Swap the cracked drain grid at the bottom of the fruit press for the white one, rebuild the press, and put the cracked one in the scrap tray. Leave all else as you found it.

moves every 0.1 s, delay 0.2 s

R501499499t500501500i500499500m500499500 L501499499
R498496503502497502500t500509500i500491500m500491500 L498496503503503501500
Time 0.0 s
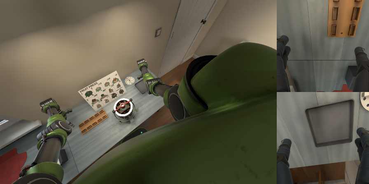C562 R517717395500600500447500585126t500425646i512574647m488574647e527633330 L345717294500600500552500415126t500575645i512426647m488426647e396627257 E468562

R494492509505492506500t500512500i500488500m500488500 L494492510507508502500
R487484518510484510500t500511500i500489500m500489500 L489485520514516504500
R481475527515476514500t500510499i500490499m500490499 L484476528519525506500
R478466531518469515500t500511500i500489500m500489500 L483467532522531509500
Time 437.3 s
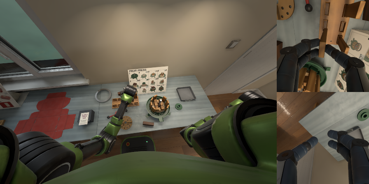C559 R662659301507598516408500538019t500481645i512518647m488517647e579651264 L487688350500600498490502600006t500511644i512488646m488487646e453653259 E494559

R498499498 L560463505498508500500
L561464506498508499500
L561464507498508499500
L562465507498508499500
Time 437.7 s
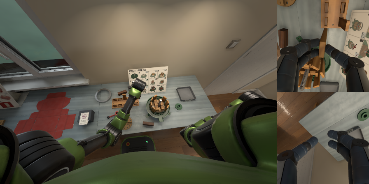C559 R662659301507598516408500538019t500481645i512518647m488517647e578651263 L505675352499600496498504600006t500511644i512488646m488487646e463649269 E494559

R499499499 L563466506498508500500
L563466505498508500500
L563467505499508500500
L564470505499509500500
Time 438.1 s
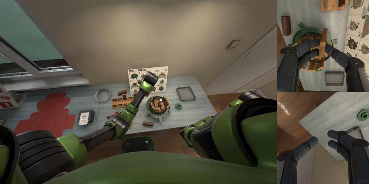C559 R661659301507598516408500538019t500481645i512518647m488517647e578651263 L524665354499600494507506600006t500511644i512487646m488487646e475641278 E494559

L563477505499509500500
L554494504499507500500
L542513504499505499500
L525536502499503499500
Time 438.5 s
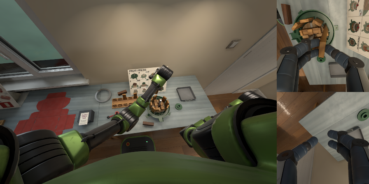C559 R661659301507598516408500538019t500481645i512518647m488517647e578651263 L544657356498600493516508598006t500511644i512487646m488487646e488630285 E494559

L513553501
L504564500
L501567500
L499559500
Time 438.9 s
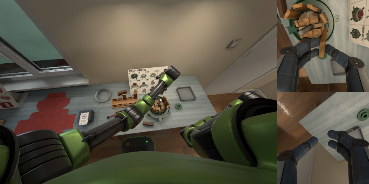C559 R661659301507598516408500538019t500481645i512518647m488517647e578651263 L553667357498600491519509598006t500511644i512487646m488487646e490628285 E494559

L499546499
L498529499
hold
hold
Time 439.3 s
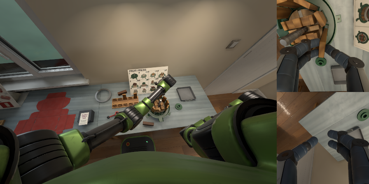C559 R661659301507598516408500538019t500481645i512518647m488517647e578651263 L554685357498600491520509598006t500511644i512487646m488487646e489630284 E494559

hold
hold
hold
Lt500482491i500516493m500516493
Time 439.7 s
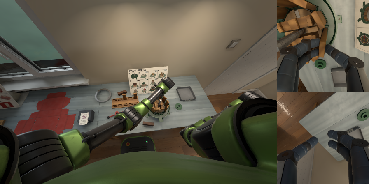C559 R661659301507598516408500538019t500481645i512518647m488517647e578651263 L553688357498600491520509598006t500511644i512487646m488487646e489630284 E494559

L499501499
L498502499
L498504499499500500500
L498506499
L499506499
L499507499
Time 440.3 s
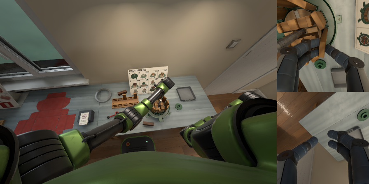C559 R661659301507598516408500538019t500481645i512518647m488517647e578651263 L553689357498600491519509598006t500511644i512488646m488487646e489630284 E494559

L499506499
L498506499
L499506499
L499507499
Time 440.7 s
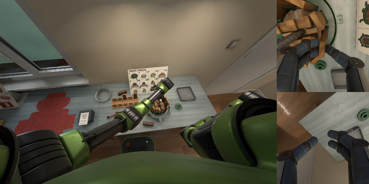C559 R661659301507598516408500538019t500481645i512518647m488517647e578651263 L553691358498600490519510598006t500511644i512488646m488487646e489630285 E494559

L499506498
L499506498
L499505498
L499506498
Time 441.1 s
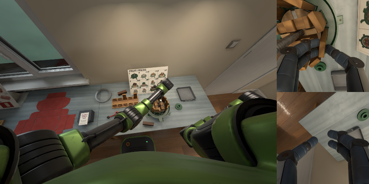C559 R661659301507598516408500538019t500481645i512518647m488517647e578651263 L553693358498600490519510598006t500511644i512488646m488487646e489629285 E494559

hold
Lt500483492
hold
hold
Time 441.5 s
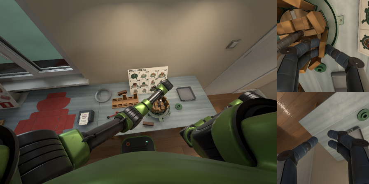C559 R661659301507598516408500538019t500481645i512518647m488517647e578651263 L553695357498600490520510598006t500511644i512488646m488487646e489629285 E494559

Rt500491500i500509500m500509499 Lt500491497i500508497m500508497
Rt500483500i500517500m500517499 Lt500499500i500501500m500501500
Rt500478501i500522500m500522500 Lt500501500i500498500m500498500
Rm500517500 L499498499t500502500i500497500m500497500
Rt500491500 L499497499t500503499i500497499m500496499
